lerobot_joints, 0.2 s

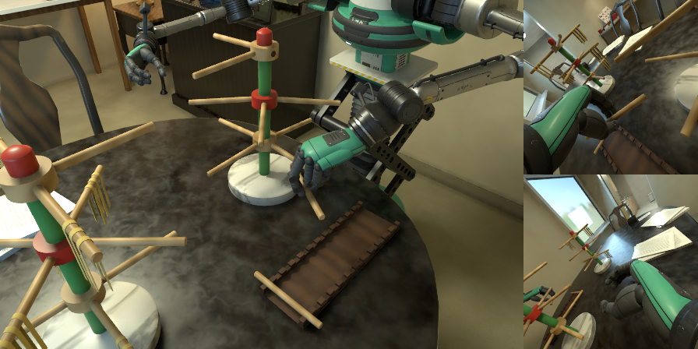R joints 63 50 -53 58 145 -57 -7, 638 -249 220, -11 96 -27, 99 11 1, 30, tips 15 24 124, 24 69 126, 6 69 125, -10 40 67, -21 39 59. L joints 105 70 -107 95 92 -29 -2, 607 299 169, 21 -9 -97, -87 43 -23, 8, tips 15 -35 124, 24 -59 125, 7 -58 126, -10 -42 56, -22 -41 51. Torso joints 232. Base. Camera 1019 674 627, -50 -61 -61, -78 63 0
{"right_j1.pos": 63.1, "right_j2.pos": 50.4, "right_j3.pos": -52.7, "right_j4.pos": 57.9, "right_j5.pos": 145.3, "right_j6.pos": -57.0, "right_j7.pos": -6.9, "right_grip.pos": 32, "right_thumb_x.pos": 14.7, "right_thumb_y.pos": 23.9, "right_thumb_z.pos": 124.4, "right_index_x.pos": 23.8, "right_index_y.pos": 69.4, "right_index_z.pos": 125.6, "right_middle_x.pos": 6.2, "right_middle_y.pos": 69.0, "right_middle_z.pos": 125.5, "right_ring_x.pos": -9.7, "right_ring_y.pos": 40.2, "right_ring_z.pos": 66.5, "right_little_x.pos": -20.9, "right_little_y.pos": 38.7, "right_little_z.pos": 59.4, "left_j1.pos": 104.5, "left_j2.pos": 69.6, "left_j3.pos": -107.3, "left_j4.pos": 95.2, "left_j5.pos": 92.1, "left_j6.pos": -28.6, "left_j7.pos": -1.9, "left_grip.pos": 8, "left_thumb_x.pos": 15.4, "left_thumb_y.pos": -35.4, "left_thumb_z.pos": 124.3, "left_index_x.pos": 23.6, "left_index_y.pos": -58.6, "left_index_z.pos": 125.0, "left_middle_x.pos": 6.7, "left_middle_y.pos": -57.6, "left_middle_z.pos": 125.6, "left_ring_x.pos": -10.0, "left_ring_y.pos": -41.9, "left_ring_z.pos": 56.4, "left_little_x.pos": -21.7, "left_little_y.pos": -41.5, "left_little_z.pos": 51.0, "t1.pos": 231.5, "forward.pos": 0.0, "left.pos": 0.0, "turn_left.pos": 0.0}

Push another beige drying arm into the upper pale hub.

{"right_j1.pos": 63.2, "right_j2.pos": 50.4, "right_j3.pos": -52.7, "right_j4.pos": 57.9, "right_j5.pos": 145.3, "right_j6.pos": -57.0, "right_j7.pos": -6.8, "right_grip.pos": 31, "right_thumb_x.pos": 14.6, "right_thumb_y.pos": 24.0, "right_thumb_z.pos": 124.4, "right_index_x.pos": 23.7, "right_index_y.pos": 68.9, "right_index_z.pos": 125.8, "right_middle_x.pos": 6.2, "right_middle_y.pos": 69.2, "right_middle_z.pos": 125.5, "right_ring_x.pos": -9.8, "right_ring_y.pos": 40.2, "right_ring_z.pos": 66.6, "right_little_x.pos": -21.3, "right_little_y.pos": 39.3, "right_little_z.pos": 59.2, "left_j1.pos": 106.0, "left_j2.pos": 72.5, "left_j3.pos": -103.0, "left_j4.pos": 100.4, "left_j5.pos": 102.1, "left_j6.pos": -36.0, "left_j7.pos": -14.6, "left_grip.pos": 0, "left_thumb_x.pos": 15.5, "left_thumb_y.pos": -43.8, "left_thumb_z.pos": 122.0, "left_index_x.pos": 22.5, "left_index_y.pos": -55.4, "left_index_z.pos": 123.7, "left_middle_x.pos": 5.5, "left_middle_y.pos": -52.7, "left_middle_z.pos": 122.7, "left_ring_x.pos": -10.1, "left_ring_y.pos": -42.1, "left_ring_z.pos": 56.1, "left_little_x.pos": -21.1, "left_little_y.pos": -40.6, "left_little_z.pos": 51.7, "t1.pos": 231.5, "forward.pos": -0.1, "left.pos": 0.1, "turn_left.pos": 0.0}
